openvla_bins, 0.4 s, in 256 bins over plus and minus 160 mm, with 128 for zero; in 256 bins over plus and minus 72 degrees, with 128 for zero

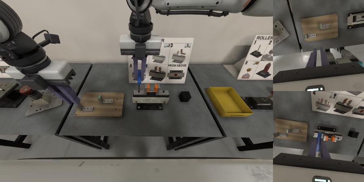R 13 -65 414, 0 62 79, 100 1 -1, 15. L -247 39 355, 0 62 79, 100 1 0, 16. Base. Head 0 52. Camera 1362, 0 -62 -79

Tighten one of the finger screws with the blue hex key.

128 130 131 128 128 128 0 128 128 128 128 128 128 32 128 128 128 128 128
